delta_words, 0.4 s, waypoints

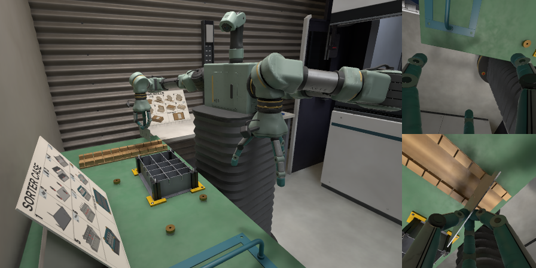R -314 327 1126, 0 100 0, 81 0 59, 0, tips 0 -8 146, 5 4 146, -6 4 146. L 165 270 530, 0 100 0, -94 0 34, 142, tips 0 82 147, 71 -41 147, -71 -41 147. Base. Camera 472, -1 32 95, 100 3 0

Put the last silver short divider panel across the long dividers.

R right 39 up 22 near 81 ccw 28 open 13t500517490i479487484m519488485 L near 1 tipaway 0 B500500500
